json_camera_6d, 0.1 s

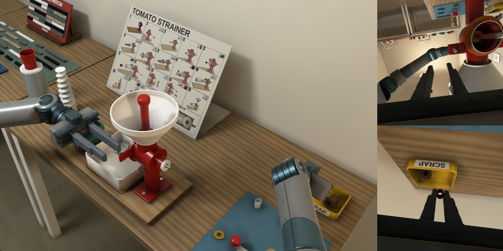R 374 159 1075, 55 16 82, -68 -48 55, 18. L -200 65 951, 75 44 -49, 66 -48 58, 35. Base. Camera 888, 2 -76 -65
{"right": {"position": [0.374, 0.159, 1.075], "rotation": [-0.486, 0.860, 0.155, -0.682, -0.485, 0.548], "gripper": 0.018}, "left": {"position": [-0.200, 0.065, 0.951], "rotation": [-0.017, 0.763, 0.647, 0.659, -0.477, 0.581], "gripper": 0.035}, "base": [0.000, 0.000, 0.000]}

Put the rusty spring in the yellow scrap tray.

{"right": {"position": [0.380, 0.174, 1.096], "rotation": [-0.486, 0.860, 0.155, -0.682, -0.484, 0.548], "gripper": 0.000}, "left": {"position": [-0.200, 0.065, 0.951], "rotation": [-0.016, 0.762, 0.648, 0.658, -0.479, 0.580], "gripper": 0.035}, "base": [0.000, 0.000, 0.000]}
